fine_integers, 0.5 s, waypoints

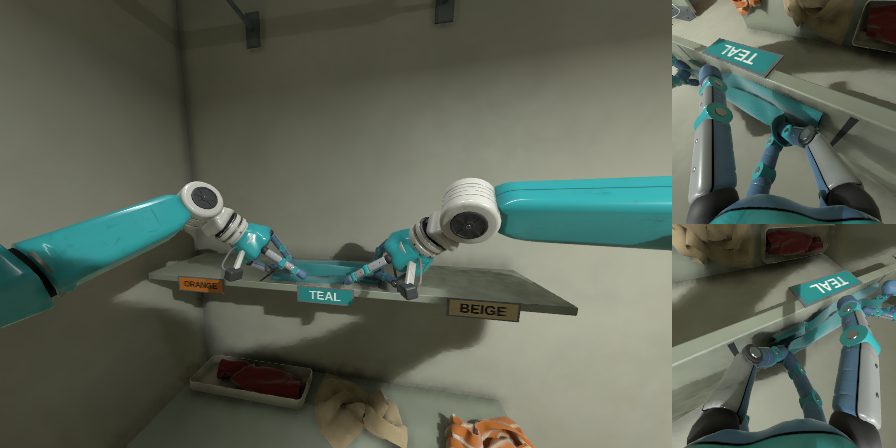R 606 -86 1172, 63 43 -64, 53 36 77, 0, tips 0 -4 121, 75 0 122, 0 4 121, -75 0 122. L 657 111 1171, 43 -63 -64, -37 53 -77, 0, tips 0 0 123, 83 0 119, 0 -6 127, -75 0 122. Base. Head 0 8. Camera 169 0 1332, 99 0 -14, 0 -100 0
60584,-8619,117154,11937,22384,10493,0,0,-404,12095,7511,0,12218,0,370,12057,-7532,0,12212,65671,11143,117146,-7851,25205,-11826,0,0,33,12267,8271,0,11902,0,-581,12744,-7544,0,12209,0,0,0,3,1391

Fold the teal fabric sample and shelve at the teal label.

60872,-8679,116472,11765,22567,10512,0,0,1870,10204,7505,0,12223,0,-2759,9052,-7524,0,12218,66069,11053,116616,-7655,25332,-11881,0,0,-2657,9920,8431,0,11760,0,4075,8242,-7536,0,12215,-3,-1,0,-3,1412
